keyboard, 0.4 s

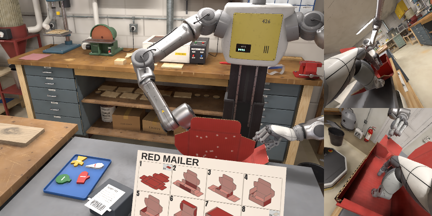R 195 710 979, -1 100 0, 97 1 -24, 29, tips 14 21 134, 17 84 134, 7 47 79, -11 43 70. L 418 649 973, -56 82 10, 81 57 -14, 21, tips 14 -24 134, 17 -76 135, 7 -47 81, -11 -43 71. Base. Camera 1568, 0 43 90, 100 1 0

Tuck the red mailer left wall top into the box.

R> z4 ring 0 0 2 L> a44 r41 s5 x1
